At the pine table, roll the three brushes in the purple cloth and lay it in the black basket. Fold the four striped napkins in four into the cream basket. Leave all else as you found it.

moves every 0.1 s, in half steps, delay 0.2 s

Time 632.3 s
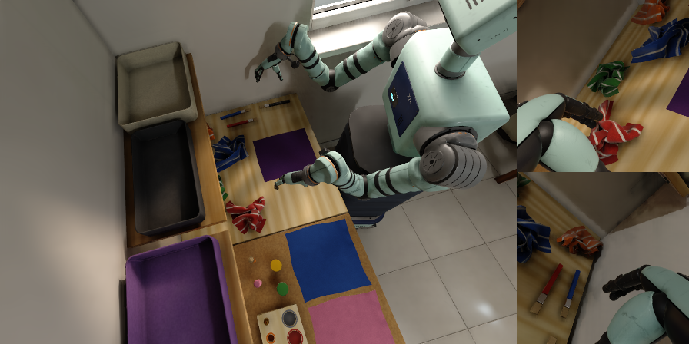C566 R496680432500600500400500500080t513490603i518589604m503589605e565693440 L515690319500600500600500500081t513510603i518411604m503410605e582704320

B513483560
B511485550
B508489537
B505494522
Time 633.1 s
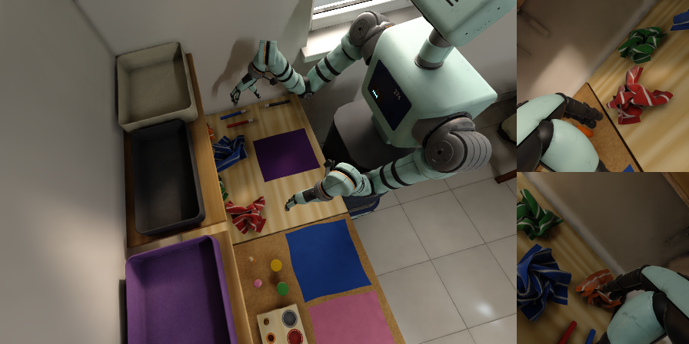C566 R476680409500600500403500475080t513490603i518589604m503589605e538693433 L522690305500600500597500525081t513510603i518411604m503410605e587704323

hold
hold
hold
hold
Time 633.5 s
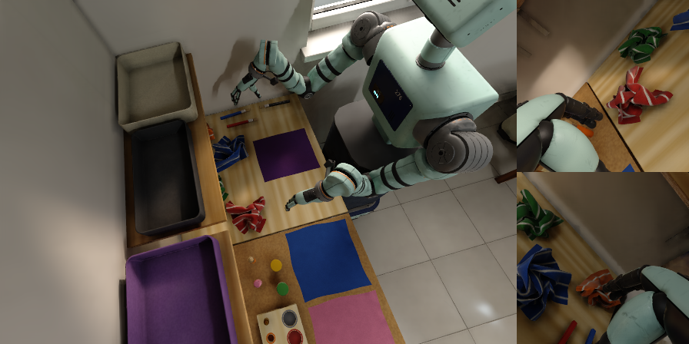C566 R476680409500600500403500475080t513490603i518589604m503589605e538693433 L522690304500600500597500524081t513510603i518411604m503410605e587704323

hold
Rm500498500
Ri498500500m500483498
Ri496500500m500460486
Ri495500500m501452466
Rm502465461
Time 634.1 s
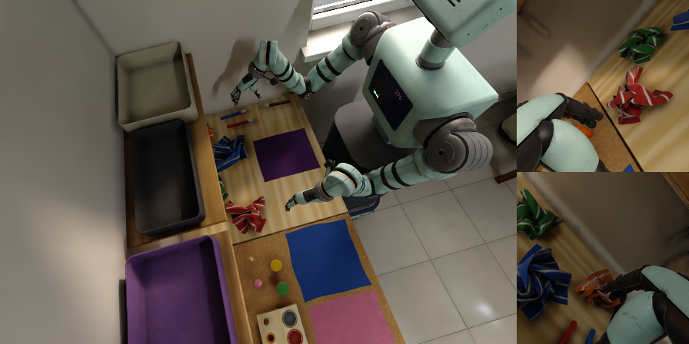C566 R476680409500600500403500475080t513490603i518589604m503585605e538693433 L522690304500600500597500524081t513510603i518411604m503410605e587704323

Rm502484470
hold
Rm500499495
Rt500501500i500499500
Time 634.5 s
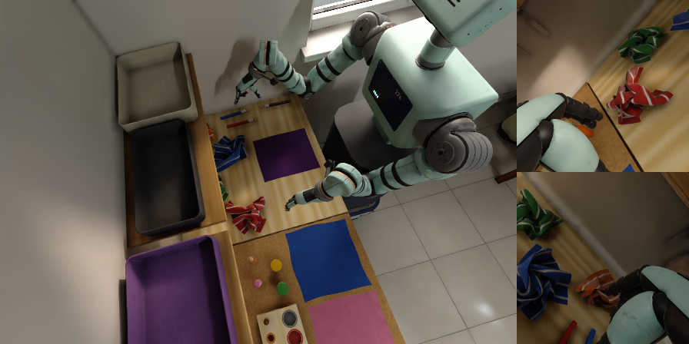C566 R476680409500600500403500475060t513490603i513587604m505537567e538693433 L522690304500600500597500524081t513510603i518411604m503410605e587704323

R501504503500510500500t500506501i500494500e502502513
R498516506500522500500t500509499i500488493e505504529
R496522507500530500500t500512495i500489491e508504526
R494524506500532500500t500513488i500489486
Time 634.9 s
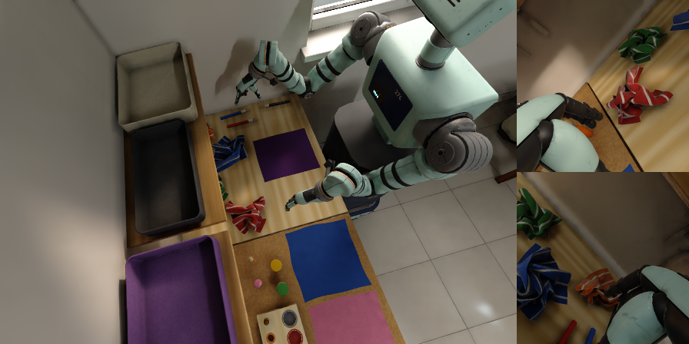C566 R476681410500600500402500478057t513491604i513585605m505536562e538693434 L522690304500600500597500524081t513510603i518411604m503410605e587704323

R496524507500532500500t500512488i501491491
R496522507499530502500t500511491i501490495
R496522507499530502500t501511496i501491499
R496524507500532500500t501509498i501495500
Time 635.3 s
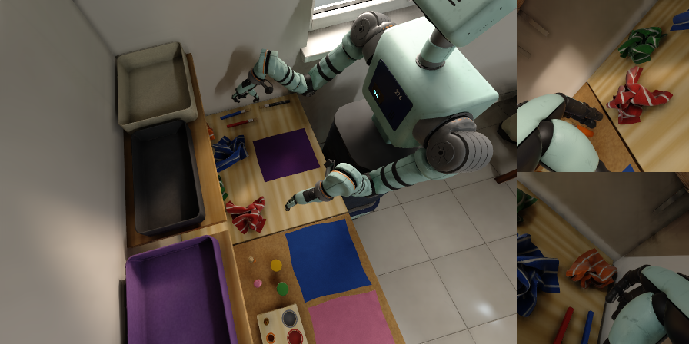C566 R474687411500600500400500502033t513507595i513569593m505536562e540695437 L522690305500600500597500524081t513510603i518411604m503410605e587704323

R496522507502532501500t500505499i500497500
R496522507502530501500t500501500
R496522507500530500500
R496522507500532500500t500501500
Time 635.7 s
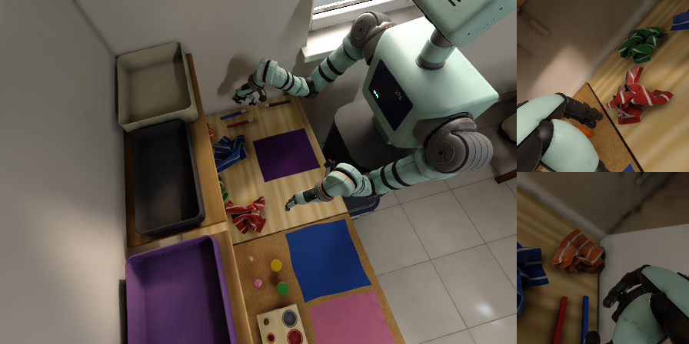C566 R473692413500600500403500526018t514518591i514561592m505536562e543696435 L522690304500600500597500524081t513510603i518411604m503410605e587704323

R496522507500532500500t500500499i501497499e501502490
R494524506500532500500t500499500i500499500
R494524506502530501500t500501500
R496522505502530501500
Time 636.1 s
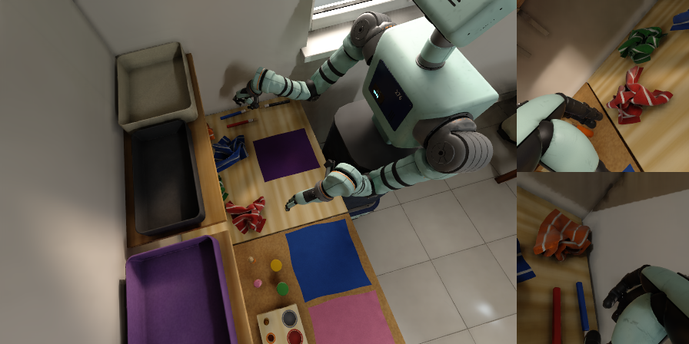C566 R471698414500600500413500548017t514518591i514560591m505536562e544697432 L522690304500600500597500524081t513510603i518411604m503410605e587704323

R497522508500532500500i500501500
R496522507499532502500
R496524507501530503500
R496524507502530501500
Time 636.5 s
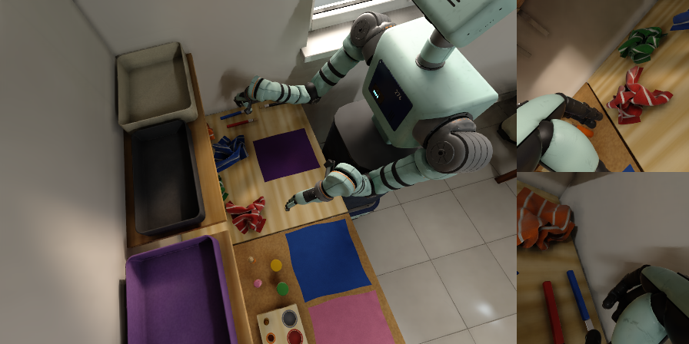C566 R469704415500600500427500568016t514519591i514559591m505536562e544697428 L522690304500600500597500524081t513510603i518411604m503410605e587704323

R496524507500530500500
R494522506500532500500e491490484
R494522506500532500500
R495522509500530500500
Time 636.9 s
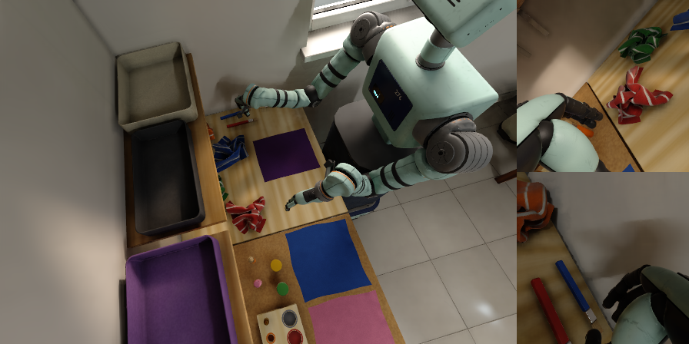C566 R467710417500600500445500583016t514519591i514560591m505536562e544696423 L522690304500600500597500524081t513510603i518411604m503410605e587704323

R497524509500530500500
R496524507501530503500
R497516503501522503500
hold
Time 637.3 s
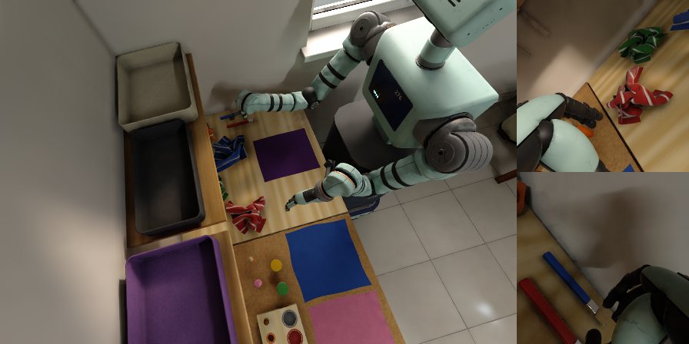C566 R466716418501600500467500594016t514519591i514560591m505536562e541694419 L522690304500600500597500524081t513510603i518411604m503410605e587704323

hold
R504496501500500500500
hold
R502502501
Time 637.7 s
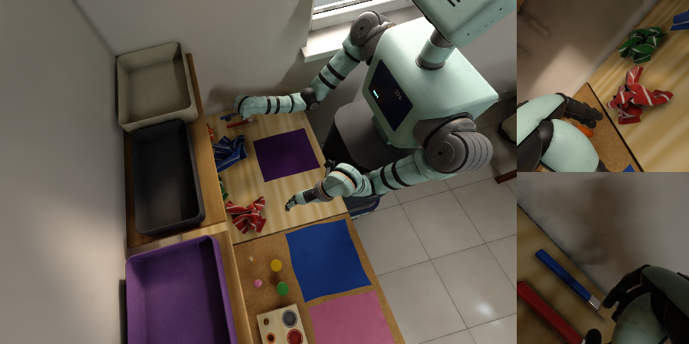C566 R465718419500600501476499597016t514519591i514560591m505536562e541693417 L522690304500600500597500524081t513510603i518411604m503410605e587704323

R499520502
R499536504
R501542504
R501542504e499504521
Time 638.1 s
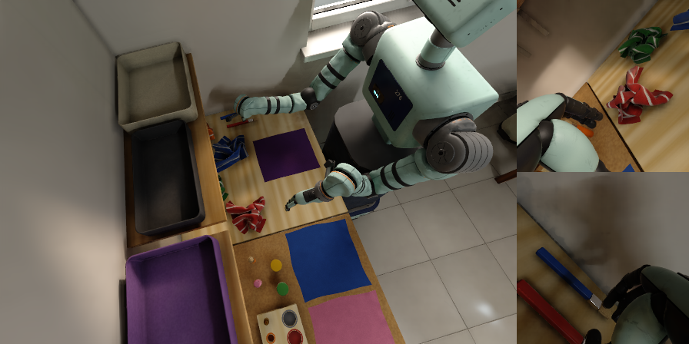C566 R465720419500600501476499597016t514519591i514560591m505536562e541693418 L522690304500600500597500524081t513510603i518411604m503410605e587704323

R501540504e497502520
R501538503e497502516
R502526501
R502516501
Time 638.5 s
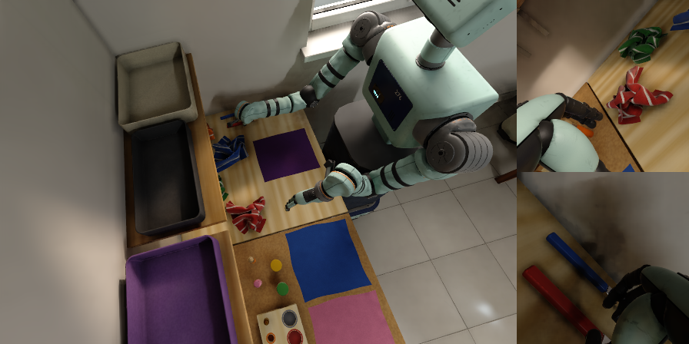C566 R464731420500600501476499597016t514519591i514560591m505536562e541694422 L522690304500600500597500524081t513510603i518411604m503410605e587704323

R502512501
R502510501
R502506501
hold
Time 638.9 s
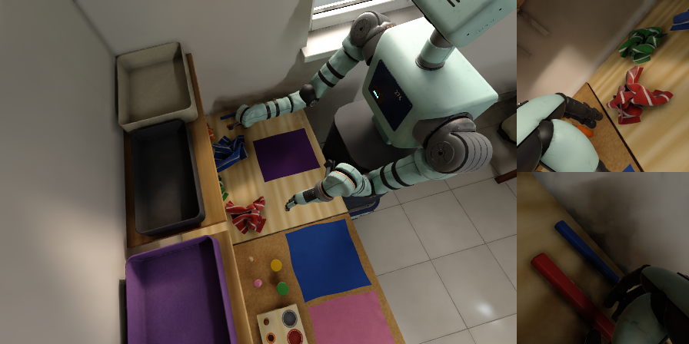C566 R464736420500600501476499597016t514519591i514560591m505536562e541694423 L522690304500600500597500524081t513510603i518411604m503410605e587704323

hold
Rt501504500i500497501
Rt501505500i500496501
Ri501495500
R502498501i500495500
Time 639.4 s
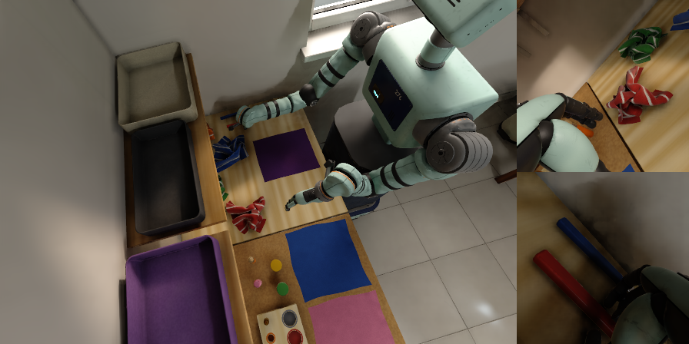C566 R464737420500600501476499597015t514520591i514559591m505536562e541694424 L522690304500600500597500524081t513510603i518411604m503410605e587704323

Ri501495500
Rt500501500i500495500
Rt500502500i501495500
Rt500503500i500495500
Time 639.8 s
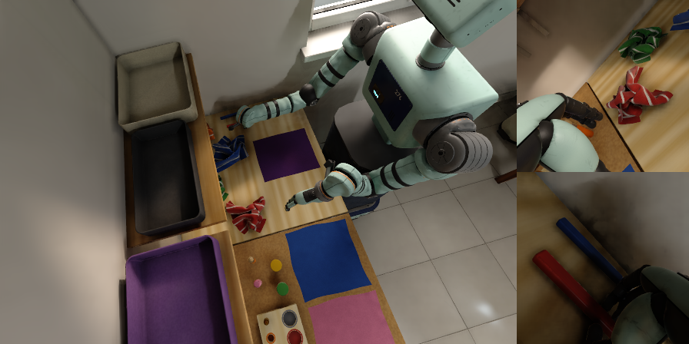C566 R464737420500600501476499597008t515524591i515554591m505536562e541694424 L522690304500600500597500524081t513510603i518411604m503410605e587704323

Rt500503500i500495500
R502496501t500499500i500499500
R502490501t500502498i500498498m500500499
R502486501t500505497i501496497m500500497
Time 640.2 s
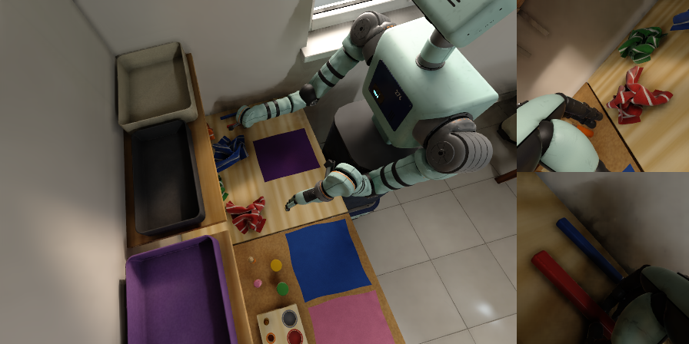C566 R464737420500600501476499597004t515526591i515549592m505536562e541694424 L522690304500600500597500524081t513510603i518411604m503410605e587704323

R503484499
R503482499t501506498i501494498m500500497
R502482501m500500497
R502482501
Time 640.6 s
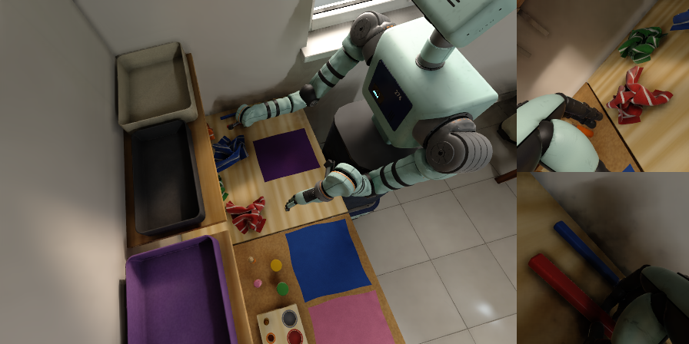C566 R464735420500600500476500597004t514526590i515549591m505536560e541695423 L522690304500600500597500524081t513510603i518411604m503410605e587704323

R503482499m500500497
R503480497500498500500
R510468491500488500500
R515454486500480500500m500500498
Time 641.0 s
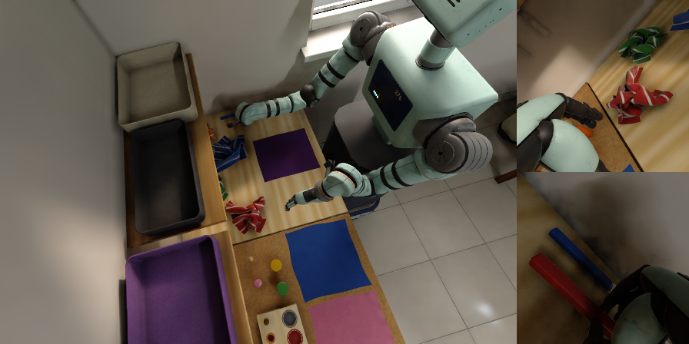C566 R464732420500600500476500597004t515526590i515549592m505536557e541694422 L522690304500600500597500524081t513510603i518411604m503410605e587704323

R520452486500478500500
R521458482500476500500
R524476472501472498500i501494497m500501499e516512510
R526492467501470498500
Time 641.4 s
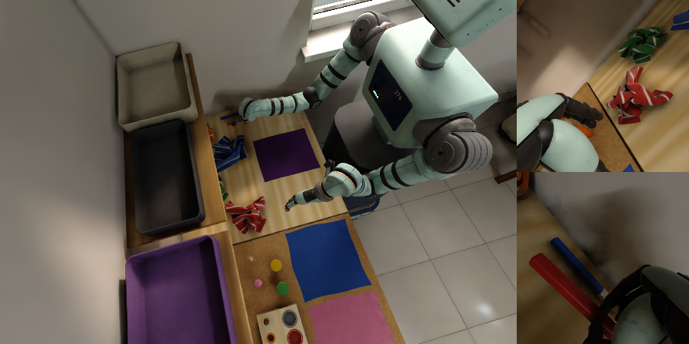C566 R467724417500600500464500593004t515526590i515549592m505536554e545697422 L522690304500600500597500524081t513510603i518411604m503410605e587704323

R527498465500468500500
R527498465500468500500
R527498465500468500500
R527500465498468499500
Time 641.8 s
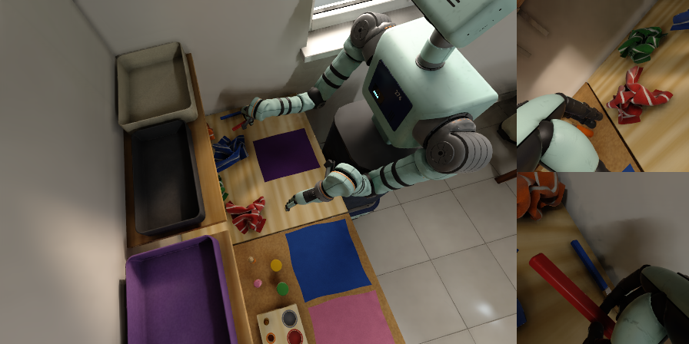C566 R473721410500600501444499583004t515526590i515549592m505537553e549700424 L522690304500600500597500524081t513510603i518411604m503410605e586704323

R527500465498468499500
R527500465500468500500e509506524
R527500465500468500500
R527498465498468499500
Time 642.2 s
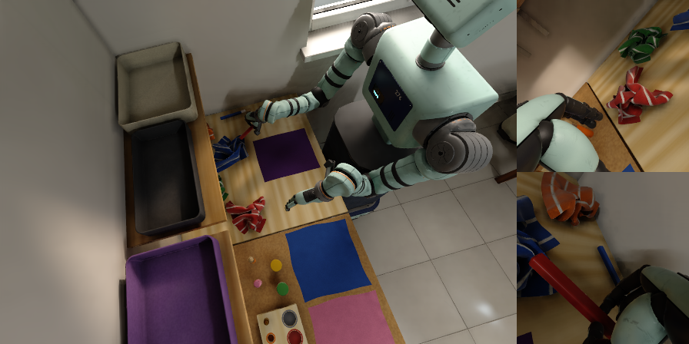C566 R479721403499600500425499566004t515526590i515549592m505537553e554702428 L522690304500600500597500524081t513510603i518411604m503410605e586704323

R526498467499468497500e498498531
R527498465501468498500e489494539
R527498465500468500500
R527500465498468499500
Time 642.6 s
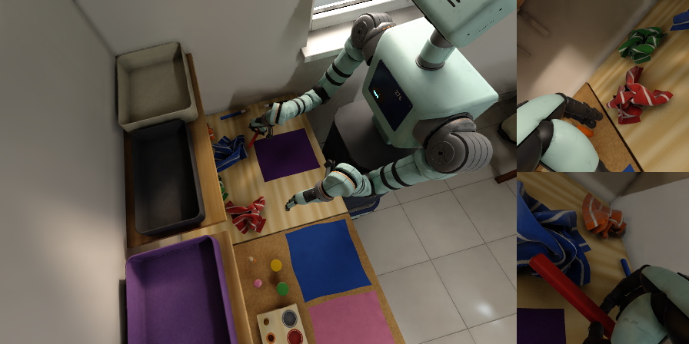C566 R484722395500600501411499545004t515526590i515549592m505537553e555703434 L522690304500600500597500524081t513510603i518411604m503410605e587704323

R526498467498466499500
R527496465498466499500
R527496465498468499500
R527498465498470499500
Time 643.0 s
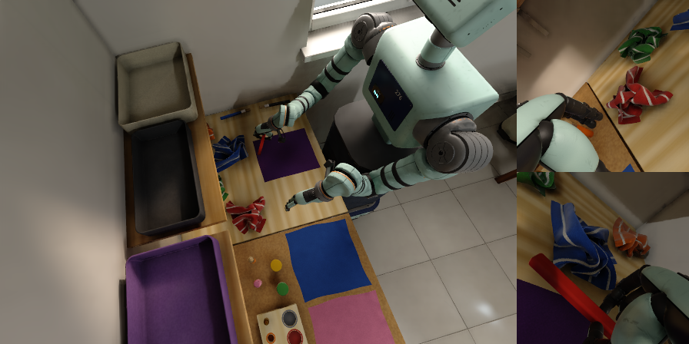C566 R490722388499600501403499525004t515526590i515549592m505537553e554703439 L522690304500600500597500524081t513510603i518411604m503410605e587704323

R523508470500472500500
R519516475500476500500
R518520477498478499500
R521520475498478499500
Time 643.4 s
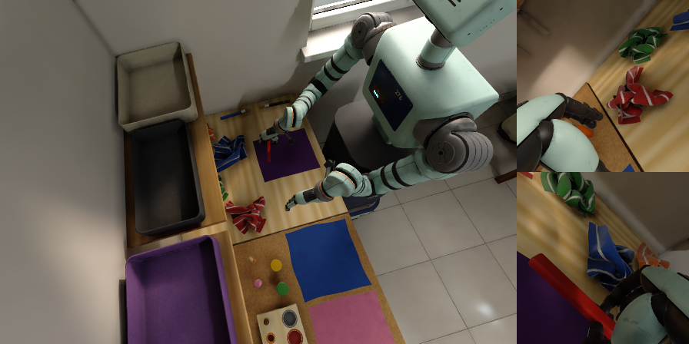C566 R495722380499600500400499501004t515526590i515549592m505537553e553702442 L522690304500600500597500524081t513510603i518411604m503410605e587704323

R521520475501478498500
R518518479501480498500
R510508489
hold
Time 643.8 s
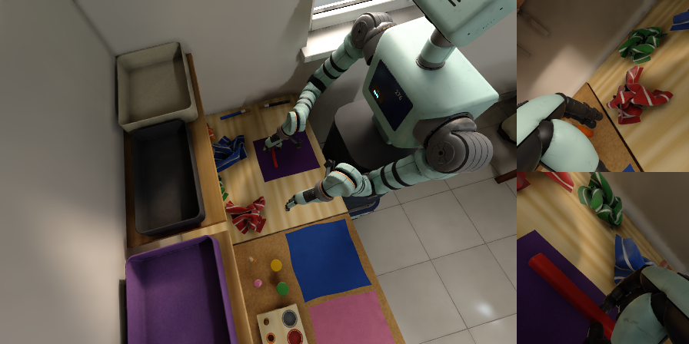C566 R500728374500600501402500481004t515526590i515549592m505537553e552701445 L522690304500600500597500524081t513510603i518411604m503410605e587704323

hold
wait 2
R503494499
hold
hold
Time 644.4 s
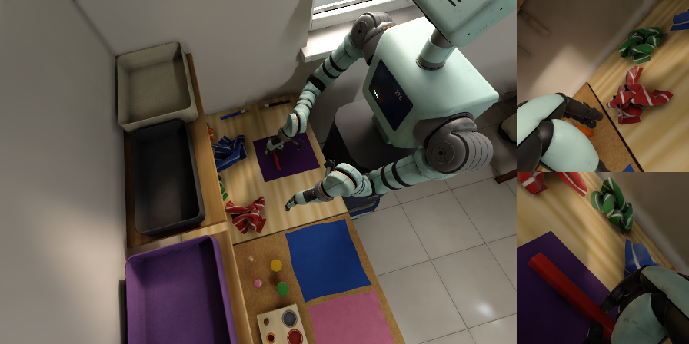C566 R501729373500600500403500477004t515526590i515549592m505537553e552701445 L522690304500600500597500524081t513510603i518411604m503410605e587704323

R500504500
R500514500499502502500
R500518500
R498518499500502500500
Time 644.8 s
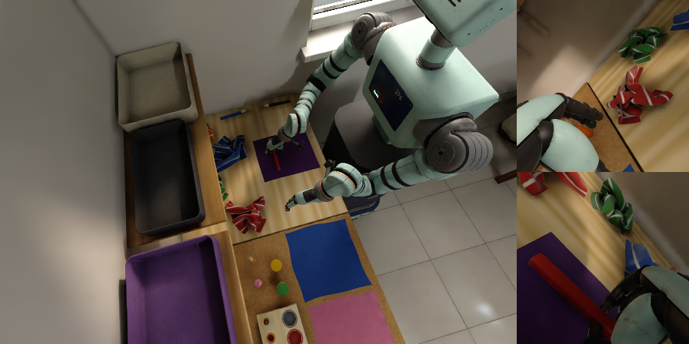C566 R501730373500600500403500477004t515526590i515549592m505537553e552701445 L522690304500600500597500524081t513510603i518411604m503410605e587704323

R498512499
R500508500500502500500
R502506501
R502504501
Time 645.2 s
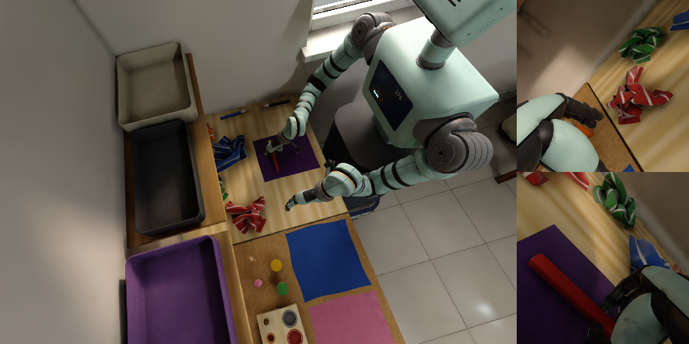C566 R500734373500600500402500478004t515526590i515549592m505537553e552701445 L522690304500600500597500524081t513510603i518411604m503410605e587704323

R502502501
hold
hold
hold
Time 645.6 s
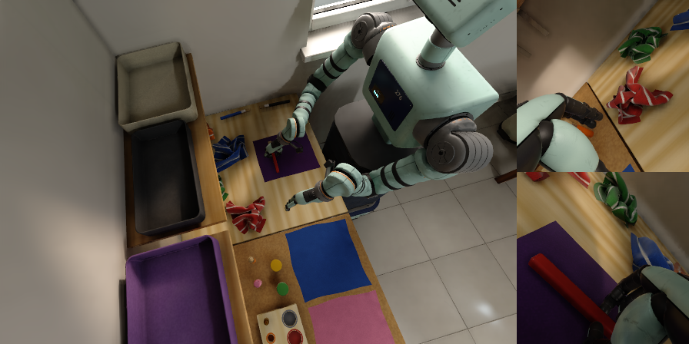C566 R500736373500600500402500479004t515526590i515549592m505537553e552701445 L522690304500600500597500524081t513510603i518411604m503410605e587704323

Rt500503499i501497498
Rt499500500i500499500
Rt500499500i500501500
Rt500498500i500502500
Rt500497500i499503500
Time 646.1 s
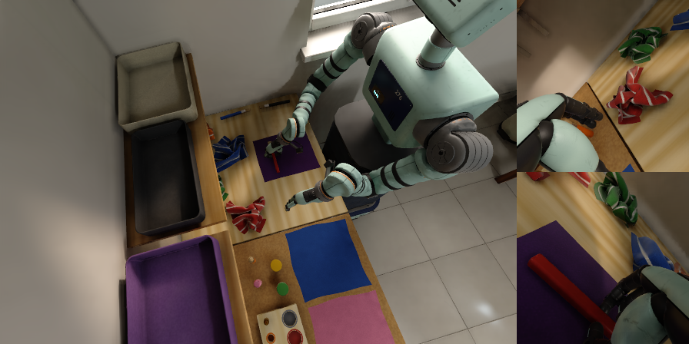C566 R500736373500600500402500479005t515526591i515549592m505537553e552701445 L522690304500600500597500524081t513510603i518411604m503410605e587704323

Rt500497500i500503500
Rt500494500i499508499m500499503
Rt499497500i499507500m500499506
Rm500499506
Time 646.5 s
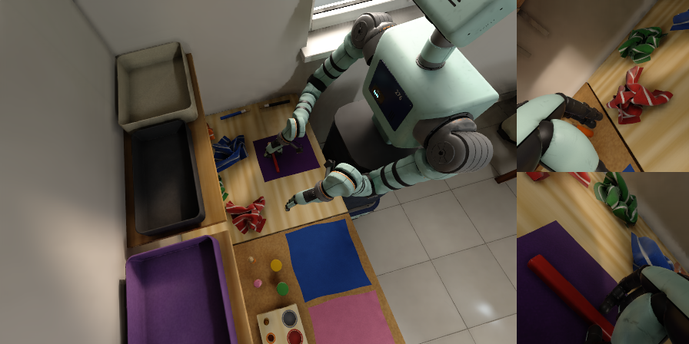C566 R500736373500600500402500479010t515522591i515552592m505537553e552701445 L522690304500600500597500524081t513510603i518411604m503410605e587704323

Rm500500505
Ri500501500m500500504
hold
hold
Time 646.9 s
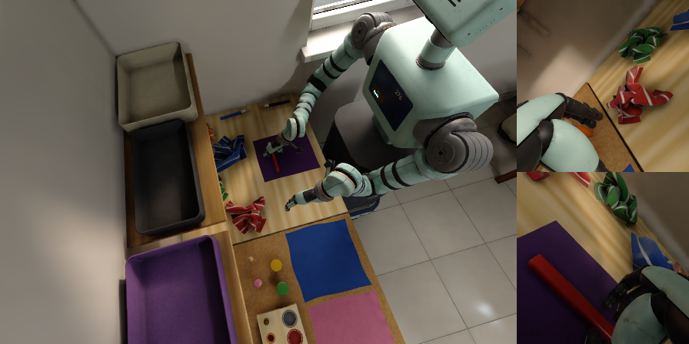C566 R500736373500600500402500479015t514520591i514558592m505536560e552701445 L522690304500600500597500524081t513510603i518411604m503410605e587704323

hold
R502482501
R502468501
R503462499
R499462502500502500500e493498496
